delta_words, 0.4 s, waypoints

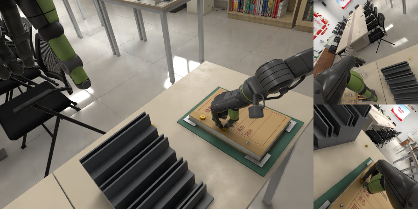R 123 521 449, 0 100 1, -88 0 47, 0, tips 12 38 123, 16 54 125, 6 44 69, -10 40 61, -20 39 55. L -151 117 219, 0 100 0, 84 0 -54, 96, tips 15 12 123, 21 -106 124, 4 -106 125, -13 -107 122, -28 -104 102. Camera 567, -11 66 74, 99 16 0

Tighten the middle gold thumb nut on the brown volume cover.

R left 1 near 3 cw 1t505514495i503484493m501500496r500501496l500501497 L near 1 tipaway 0
